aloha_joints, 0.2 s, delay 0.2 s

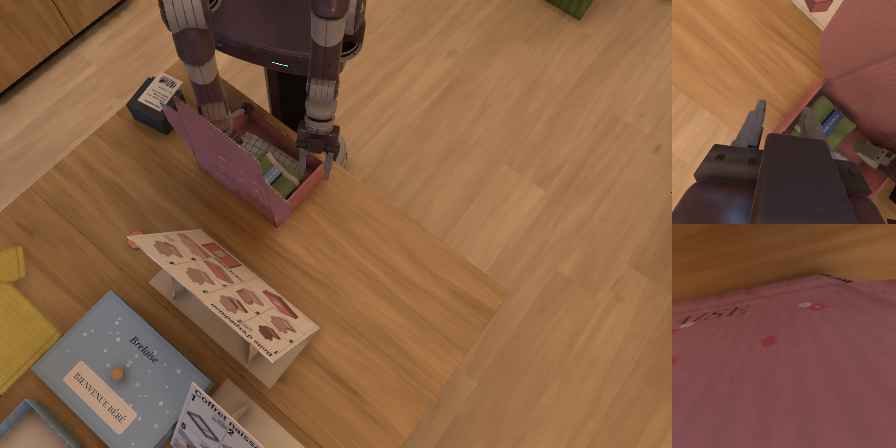R joints -31 54 2 122 -1 1 52, 339 -24 68, 0 0 -100, -35 -94 0, 71. L joints 9 -19 69 114 3 -14 -2, 371 241 191, 49 9 -87, 17 -98 0, 50. Torso joints 806. Base. Camera 933 441 1355, -36 -8 -93, -32 95 4
[0.154, -0.331, 1.201, 1.985, 0.060, -0.238, -0.043, 0.53, -0.535, 0.943, 0.037, 2.133, -0.014, 0.026, 0.904, 0.76, 0.806, 0.000, 0.000, 0.000]

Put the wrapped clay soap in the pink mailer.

[0.154, -0.330, 1.201, 1.984, 0.059, -0.237, -0.042, 0.53, -0.533, 0.966, 0.041, 2.113, -0.013, 0.023, 0.901, 0.70, 0.805, 0.000, 0.000, 0.000]
